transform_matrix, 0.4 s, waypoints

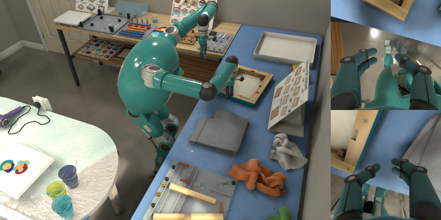R 478 -61 905, -1 0 -100, 24 -97 0, 24, tips 0 -21 145, 12 20 147, -12 20 146. L 293 138 1052, 0 1 -100, -1 -100 -1, 40, tips 0 29 146, 12 -28 147, -12 -28 147. Base. Camera 490 -1456 2027, -21 71 -67, 97 23 -7
right matrix: 0.971 0.237 -0.013 0.478 0.237 -0.971 0.002 -0.061 -0.013 -0.005 -1.000 0.905; gripper: 0.024; thumb: 0.000 -0.021 0.145; index: 0.012 0.020 0.147; middle: -0.012 0.020 0.146
left matrix: 1.000 -0.007 0.004 0.293 -0.007 -1.000 0.005 0.138 0.004 -0.005 -1.000 1.052; gripper: 0.040; thumb: 0.000 0.029 0.146; index: 0.012 -0.028 0.147; middle: -0.012 -0.028 0.147
base: 0.000 0.000 0.000

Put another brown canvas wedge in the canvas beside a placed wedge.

right matrix: 0.962 0.268 -0.046 0.464 0.268 -0.963 -0.001 -0.208 -0.045 -0.011 -0.999 0.923; gripper: 0.025; thumb: 0.000 -0.022 0.145
left matrix: 1.000 -0.007 0.005 0.293 -0.007 -1.000 0.007 0.137 0.004 -0.007 -1.000 1.052
